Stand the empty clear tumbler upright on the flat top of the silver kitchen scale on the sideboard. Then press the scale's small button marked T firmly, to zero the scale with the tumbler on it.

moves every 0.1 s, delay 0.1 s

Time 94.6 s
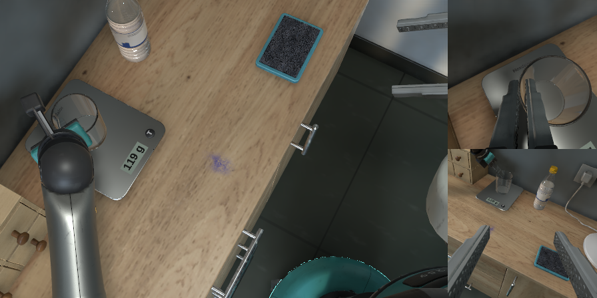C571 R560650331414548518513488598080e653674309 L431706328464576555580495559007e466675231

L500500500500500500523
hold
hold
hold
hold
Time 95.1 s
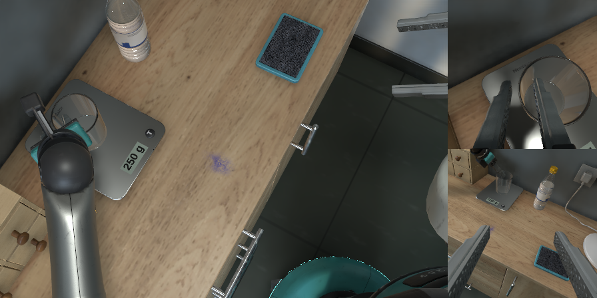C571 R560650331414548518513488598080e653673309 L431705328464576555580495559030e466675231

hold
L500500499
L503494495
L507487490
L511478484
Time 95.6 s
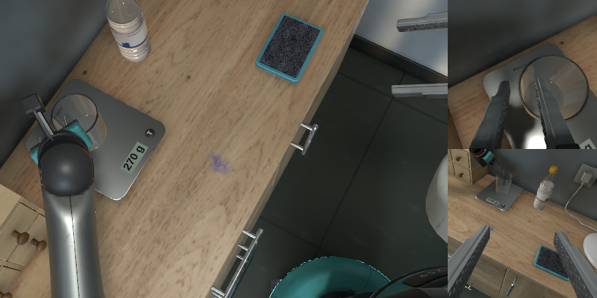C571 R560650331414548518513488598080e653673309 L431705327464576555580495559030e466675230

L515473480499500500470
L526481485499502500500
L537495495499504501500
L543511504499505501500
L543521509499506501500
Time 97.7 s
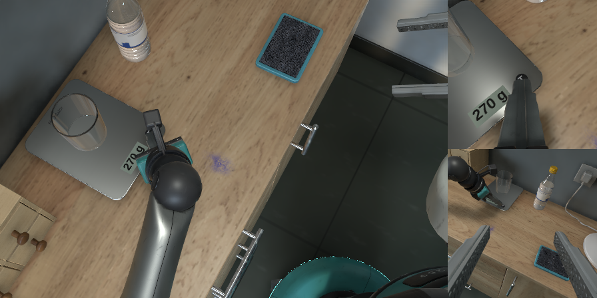C571 R560650331414548518514488598080e653673309 L470719329471576559590500543000e475686228

L498501504
L498501504
L497502504
L497502504
L498501504
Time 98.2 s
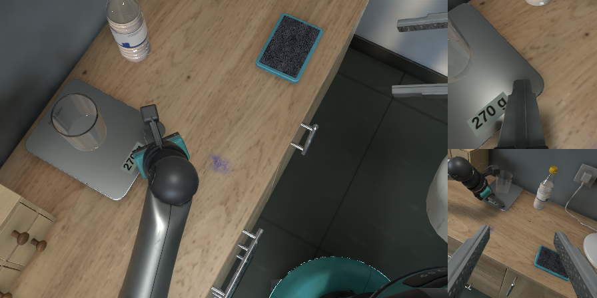C571 R560650331414548518514488598080e653673309 L468719331472576559590500543000e475686230

L499502502
L499504501
L500506500
L500506500
L500506500
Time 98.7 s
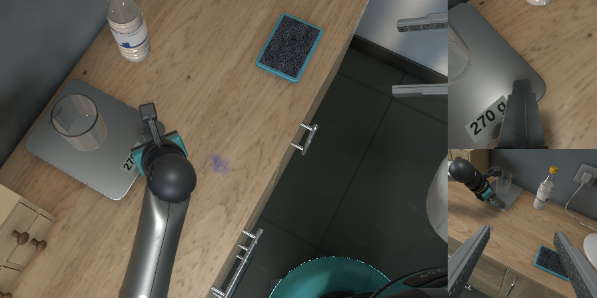C571 R560650331414548518513488598080e653673309 L468721332471576559590500543000e475687231

L500507500
L500500500500500500500
hold
hold
hold
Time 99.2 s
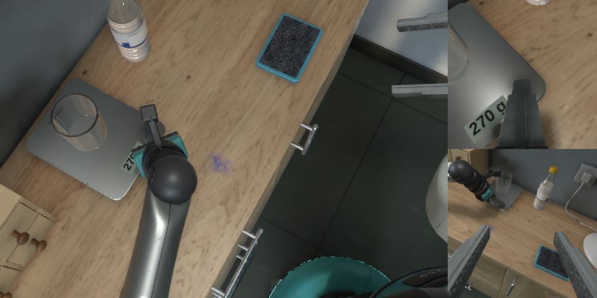C571 R560650331414548518513488598080e653674309 L468721332471575559590500543000e476687230

hold
L500501500
hold
L500496499
L500488499500500499540
L503478495500500499540
L506472488500500500540
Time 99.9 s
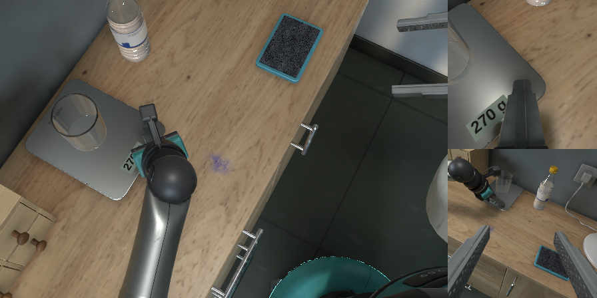C571 R560650331414548518513488598080e653673309 L468719332472575559590500543001e475686230

L510474480500500500540
L511479475500500500540
L510486478499500500540
L507491484499500500540
L504495492500500500534
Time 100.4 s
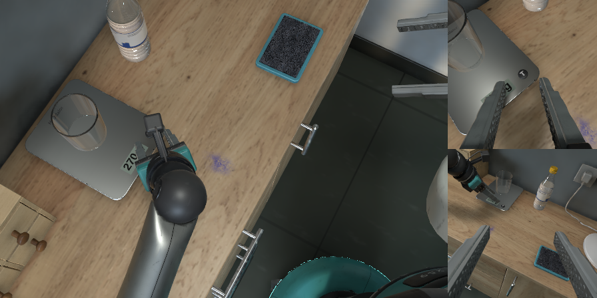C571 R560650331414548518513488598080e653673309 L473707322472575559590500543046e471681224

L502499497
hold
hold
L500500500
hold
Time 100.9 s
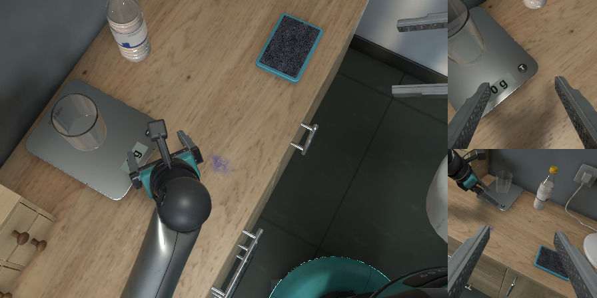C571 R560650331414548518513488598080e653674309 L474706320472575559590500543080e471680222

hold
hold
hold
hold
hold
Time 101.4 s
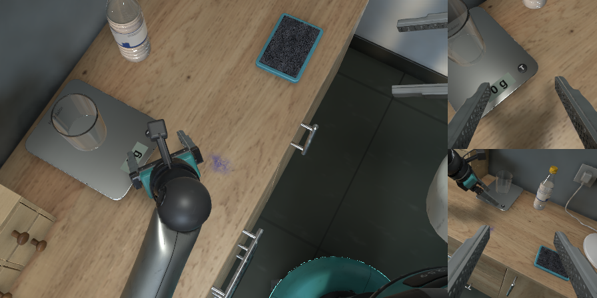C571 R560650331414548518513488598080e653673309 L474706320472575559590500543080e471680222

hold
hold
hold
hold
hold
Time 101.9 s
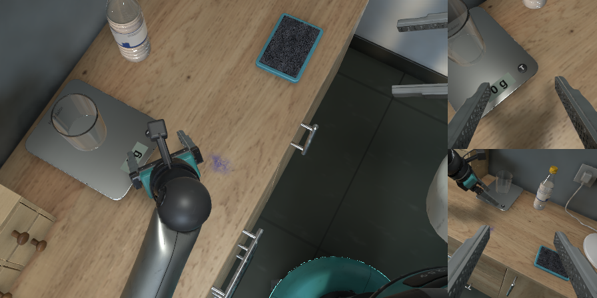C571 R560650331414548518513488598080e653673309 L474706320472575559590500543080e471680222

done
